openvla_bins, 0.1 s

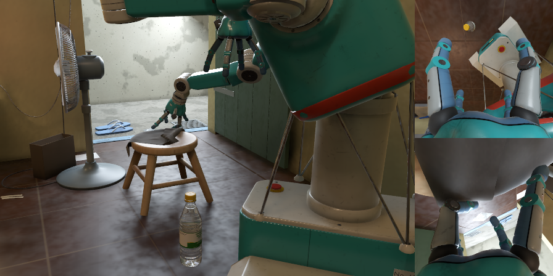R -158 -57 1644, -32 74 59, -61 -64 47, 34, tips 0 -22 122, 91 0 113, 0 25 123, -90 0 114. L 67 -172 966, 0 96 28, 33 -27 90, 126, tips 0 73 123, 73 0 123, 0 -73 123, -73 0 123. Camera 670, 1 -96 -28

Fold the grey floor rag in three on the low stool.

128 128 128 128 128 128 81 128 127 129 128 128 128 128 128 128 128 128 128 128 128 128 128 128 128 255 128 128 128 128 128 128 128 128 128 128 128 128
